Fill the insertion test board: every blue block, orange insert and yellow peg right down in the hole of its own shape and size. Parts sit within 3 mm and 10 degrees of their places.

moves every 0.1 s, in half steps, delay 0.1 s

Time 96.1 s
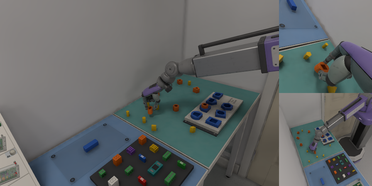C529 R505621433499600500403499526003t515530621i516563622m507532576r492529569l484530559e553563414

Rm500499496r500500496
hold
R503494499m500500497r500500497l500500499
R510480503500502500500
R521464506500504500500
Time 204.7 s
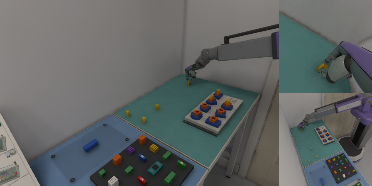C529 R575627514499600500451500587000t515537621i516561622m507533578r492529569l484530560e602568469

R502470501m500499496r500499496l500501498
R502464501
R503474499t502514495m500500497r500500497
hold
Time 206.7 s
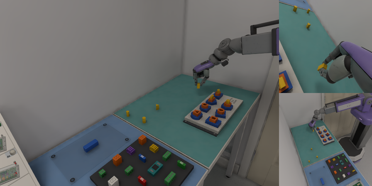C529 R575610463498600502401498515000t515537621i516561622m507533570r493529564l483531557e614553439

R501504373496436503500
R501502377497436501500
R500500379497438501500
R499498377497440501500
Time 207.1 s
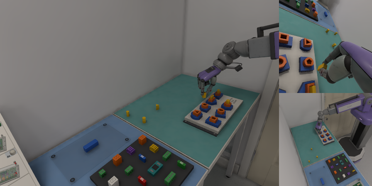C529 R575611438496600501404497472000t515537621i516561622m507533570r493529564l483531557e613553427

R500496375497444501500
R502496380497450501500t503514494i501489497
R501498391497456501500
R499506412496466500500
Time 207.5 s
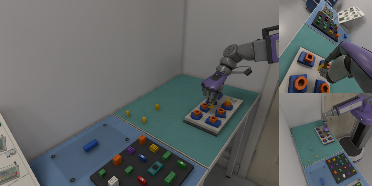C529 R574610415495600500419496441000t515538621i516562622m507533570r493529564l483531557e610552414

R499518444496478500500
R499522470497488501500
R501514489
hold
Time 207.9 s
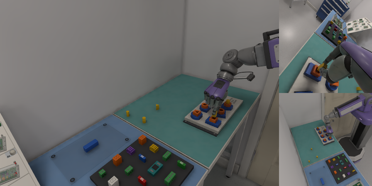C529 R574613407495600498426495433000t516538621i516562622m507533570r493529564l483531557e608555410

Rt502512495i502487496
hold
hold
R501500503497492501500
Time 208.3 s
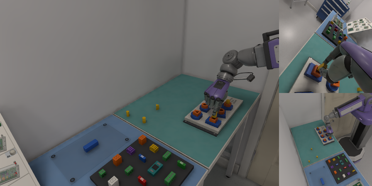C529 R574613407495600498426495433000t516538621i516562622m507533570r493529564l483531557e608555410

R501502507495484502500
R500504509495486502500
R500504504
R500506500
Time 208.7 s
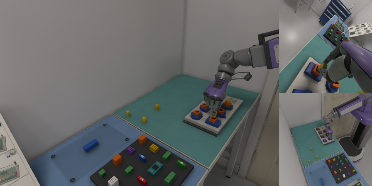C529 R574614408495600494432492427000t516538621i516562622m507533570r493529564l483531557e607557414

R501510498
R500512500
R500514500
R500514500
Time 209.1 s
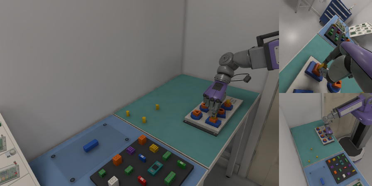C529 R573616408495600494432492427000t516538621i516562622m507533570r493529564l483531557e606558414

R501514498
hold
hold
hold
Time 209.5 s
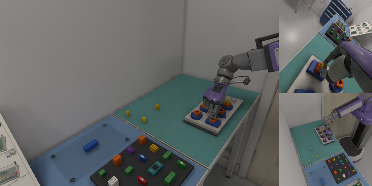C529 R573619407495600494432492427000t516538621i516562622m507533570r493529564l483531557e606560414

R500500500t500510497i501490498
R502502501t500504499i500496500
Rt500499500i500500499r500500499
Ri500501500r500499500
R500498500t500499500r499500500
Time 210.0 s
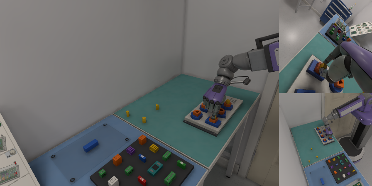C529 R573619407495600494432492427000t516537622i516562622m507533570r493529564l483531557e606561414

R500494500t500499500i500501500r500501500
R500482500t500499500r500501500
R501472503i500501499
R502470501r500500499
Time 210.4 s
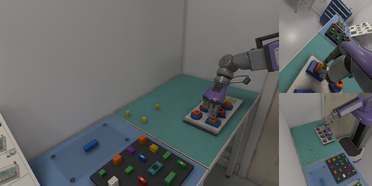C529 R573617407495600494432492427000t516535622i516564622m507533570r493529565l483531557e606558414

R500474500
R500484500t500497500i500502500m500500503r500500503l500500502
Rt500493500i500504501m500501510r499501507l499501505
Ri500504501m500501507r499501505l500499507
